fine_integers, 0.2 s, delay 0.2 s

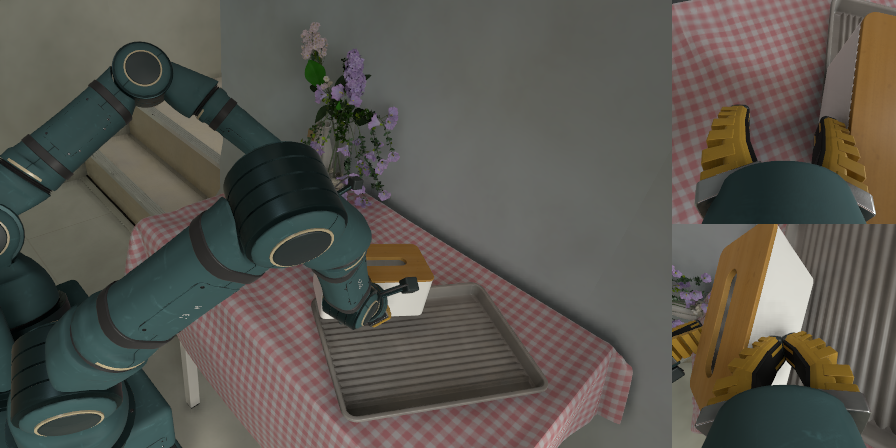R 573 -245 122, 73 25 -64, -13 -87 -48, 0. L 673 -68 125, 53 -30 -79, -49 -87 1, 65. Camera -12 -640 779, 61 55 -57, 72 -69 11
57301,-24516,12179,-24861,4405,-10390,0,67272,-6844,12463,27342,-7089,9231,6517

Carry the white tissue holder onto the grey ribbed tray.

59620,-33242,11955,-24766,4269,-10466,40,68698,-17369,12308,27183,-7201,9244,6947
